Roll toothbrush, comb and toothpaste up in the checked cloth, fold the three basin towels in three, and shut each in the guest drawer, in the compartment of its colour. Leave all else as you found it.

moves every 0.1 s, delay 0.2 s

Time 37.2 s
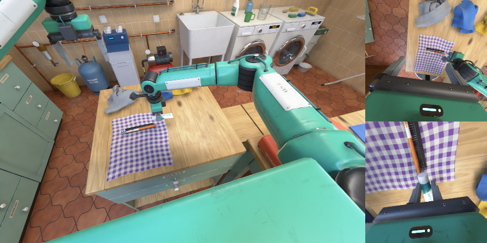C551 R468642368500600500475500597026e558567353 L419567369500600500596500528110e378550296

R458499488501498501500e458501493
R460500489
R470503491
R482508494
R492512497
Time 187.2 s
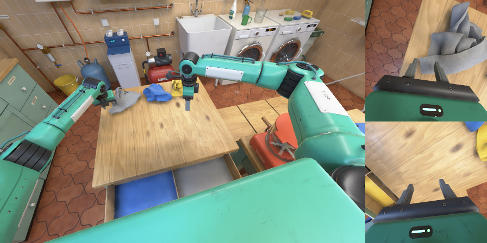C551 R509629380500600500506500600070e596570346 L390655402484593532592502539044e386599291

L503498496498515507500
L503499496497516507500
L503499496497516507500
L503498496497515507500
L503498496497515507500
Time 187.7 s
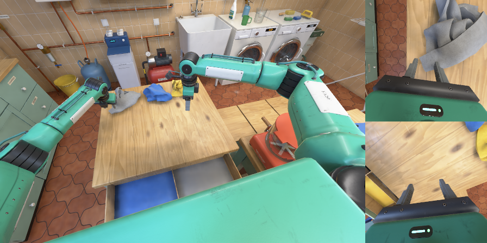C551 R509629380500600500506500600070e596570347 L392655400481593532598516510044e384598290

L503498496497516507500
L503499496498516507500
L503498496498515507500e498494501
L503498496497515508500
L503498497497516508500
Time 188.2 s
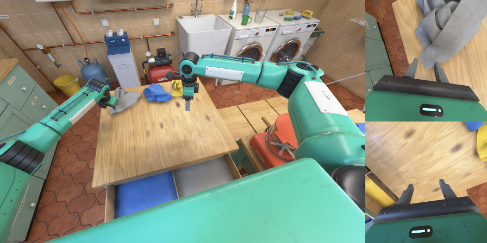C551 R509629380500600500506500600070e596570347 L393654399479592534594529481044e382597289

L503499496497516507500
L503498496497515507500
L503498496498515507500
L504498497498516507500
L503498496497516507500
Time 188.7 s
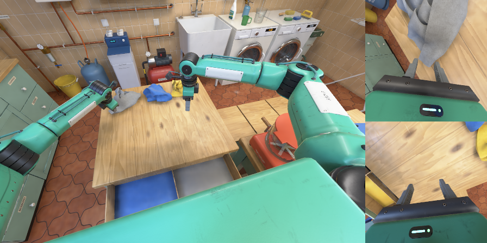C551 R509629380500600500506500600070e596570346 L395654397476590535579540453044e380595289

L503498496497515507500
L503498496497515507500
L502499497498512505500
L502498498499508504500
L501499498499505502500
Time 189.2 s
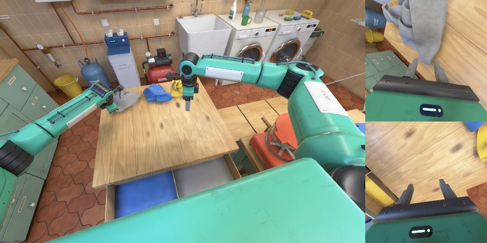C551 R509629380500600500506500600070e596570347 L397654396474589538556546431044e378593288

hold
L500499499
hold
L501499499
L502501500499501499500
L504503501496503498500
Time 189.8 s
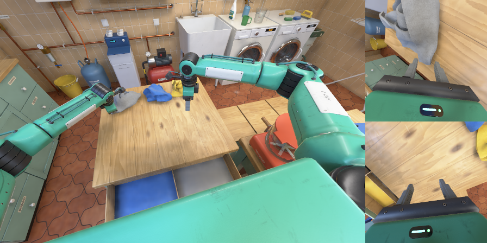C551 R509629380500600500506500600070e596570347 L397654395475589539548546426044e377593287

L506506503494505496500
L508508505492506495500
L507509504492506496500
L507509504494505497500
L504510503497503498500
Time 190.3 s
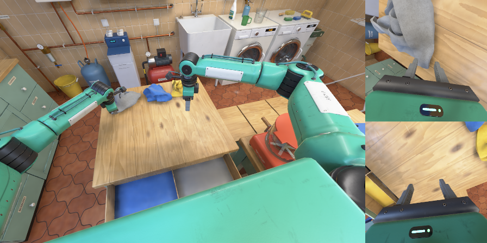C551 R509629380500600500506500600070e596570347 L400657397482593532546537419044e381593291

L502510501499501499500
L501509500
L500506500
hold
L500500499
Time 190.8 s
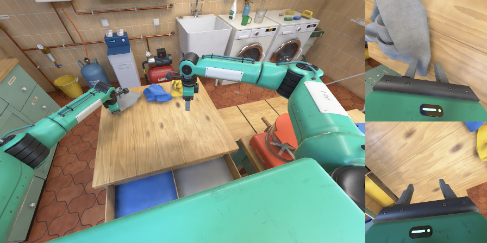C551 R509629380500600500506500600070e596570346 L402663399486595527543531415044e386594294

hold
hold
L500500499500500500496
L500501498
L500500498500500500496
L500501497
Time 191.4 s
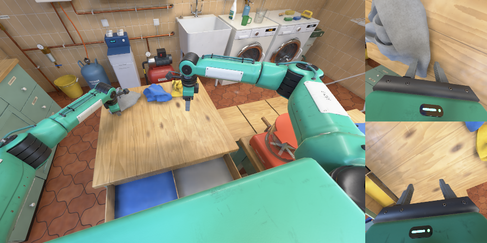C551 R509629380500600500506500600070e596570347 L402663399486595527542530415040e387595294

L500500497500500500496
hold
L500500497500500500496
L500501497
L500500497500500500496
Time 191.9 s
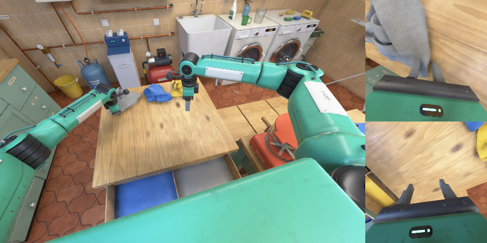C551 R509629380500600500506500600070e596570347 L402664399486595527543530415032e386595294

L501501497
L501501497500500500496
Le501498502
L500501498500500500496
hold
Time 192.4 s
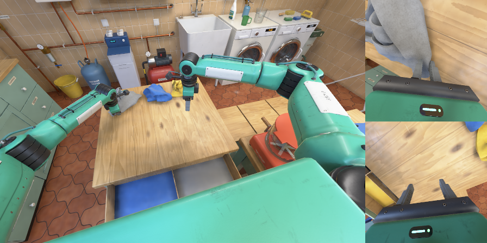C551 R509629380500600500506500600070e596570347 L402664398486595527543530415019e386595293

L500500498500500500496
hold
L500501499500500500497
hold
L500500499500500500497
